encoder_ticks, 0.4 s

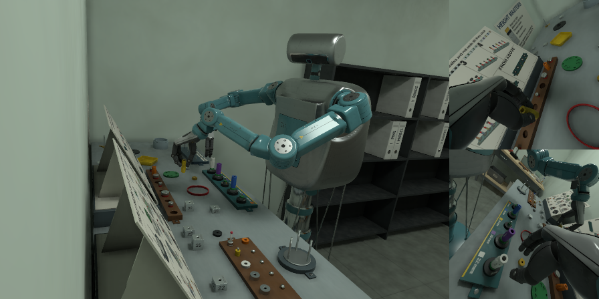R joints 46 74 -58 116 97 -53 -42, 373 -266 116, 0 0 -100, 30 95 0, 40, tips 16 18 124, 24 73 126, 7 74 125. L joints 59 1 -53 75 32 -74 19, 554 -56 141, 0 1 -100, -82 57 0, 9, tips 15 -31 124, 24 -53 125, 7 -56 125. Torso joints 401. Base. Camera 879 1018 514, -40 -88 -26, -91 39 10
2576,2890,1390,3369,3156,1443,1566,40,16,18,124,24,73,126,7,74,125,2721,2056,1448,2900,2411,1203,2266,9,15,-31,124,24,-53,125,7,-56,125,401,0,0,2048

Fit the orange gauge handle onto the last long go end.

2657,2766,1395,3220,3062,1408,1729,43,16,17,124,24,75,126,7,76,125,2681,2067,1414,3053,2493,1163,2173,0,16,-47,119,22,-47,123,6,-48,121,401,0,0,2048
